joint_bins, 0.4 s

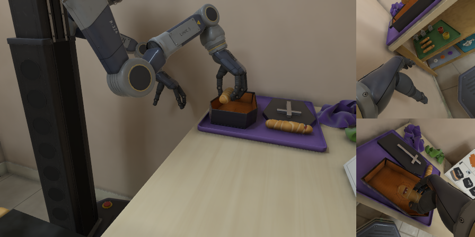R joints -30 32 -23 84 -15 -99 59, 444 78 877, -12 2 -99, 97 -19 -12, 29, tips 15 24 124, 21 67 126, 4 68 125, -13 68 121, -28 66 109. L joints 0 -54 19 119 40 -35 -39, 209 260 762, 0 0 -100, -100 9 0, 96, tips 15 12 123, 21 -106 124, 4 -106 125, -13 -107 122, -28 -104 102. Torso joints 609. Base. Camera 423 -705 1102, -16 91 -38, 98 18 2

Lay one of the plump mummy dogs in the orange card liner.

129 123 128 126 127 135 130 36 128 128 128 128 128 128 128 128 128 128 128 128 128 128 128 128 128 128 128 128 128 128 255 128 128 128 128 128 128 128 128 128 128 128 128 128 128 128 128 128 128 128
